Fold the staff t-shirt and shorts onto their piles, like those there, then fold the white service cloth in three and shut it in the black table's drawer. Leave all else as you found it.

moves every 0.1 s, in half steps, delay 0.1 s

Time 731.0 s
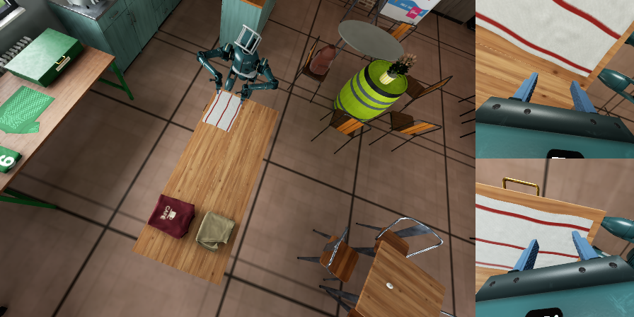C568 R513953613501600501497499600069e466898673 L580953587501600500516500599065e653890601

R496556481500532500500 L479556492499514502500e476526489
R494562480500532500500 L478562493499516502500e478528490
R495568482498530499500 L481568493500516500500e473534490
R498574489497526501500 L486574496500514500500e479536492
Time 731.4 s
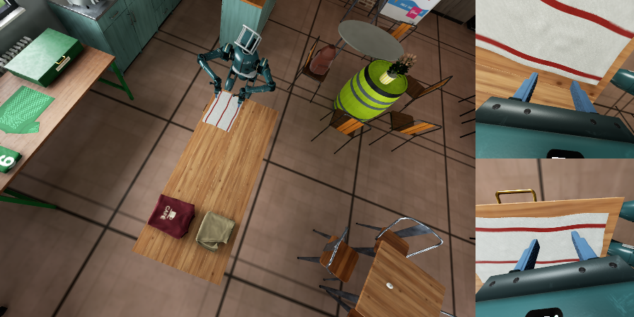C568 R511966609501600502522498598064e467903670 L575966585500600500527500596065e648896599

R499574494499520502500 L492574497500512500500e487534494
R499562497500512500500 L498562499
R498546499 L500546500
R500526500 L499524502
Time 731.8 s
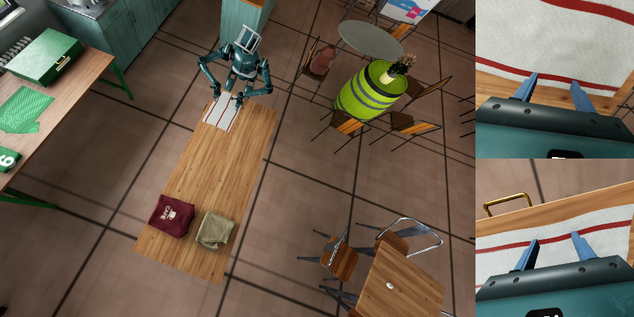C568 R511981607501600501536499593064e469910668 L573981584501600500535500594065e644904598

hold
L500500500
hold
L500500500
R500502500 L500504500
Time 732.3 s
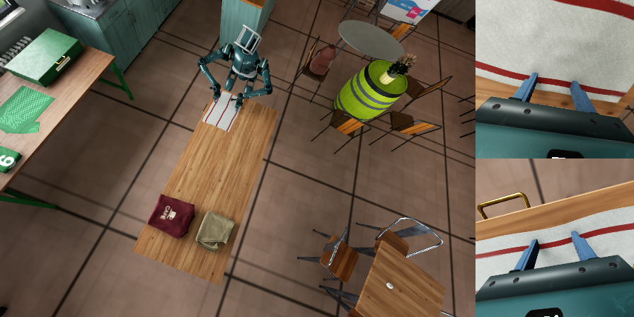C568 R511985607502600501537499593064e469912667 L573984585501600500535500594065e643906597

R500506500 L500506500
R500508500 L500508500
R500508500 L500508500
R500508500 L500508500
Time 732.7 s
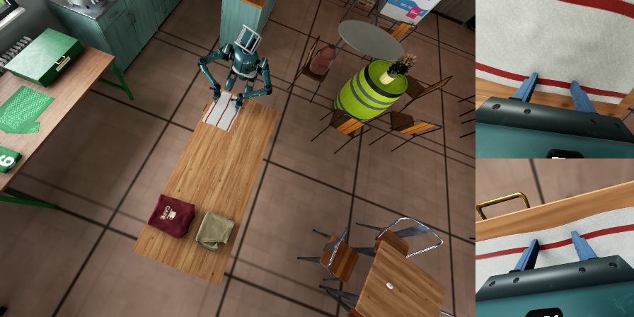C568 R511986607502600501537499593064e469912667 L573985585500600500535500594065e643906597

R500508500 L500510500500500500497
R500510500
R500510500500500500494 L500508500500500500493
hold
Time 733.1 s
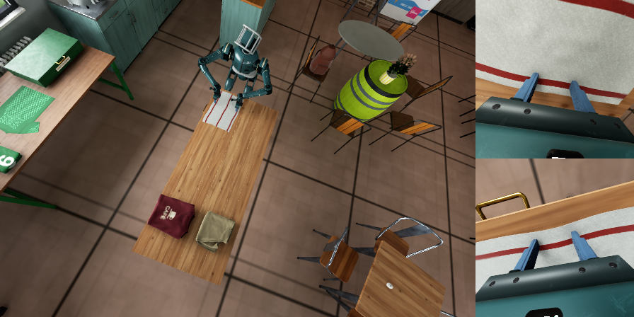C568 R511986607502600500537499593064e469912667 L573985585500600500535500594058e643906597

R500508500
R500508500500500500497
hold
hold
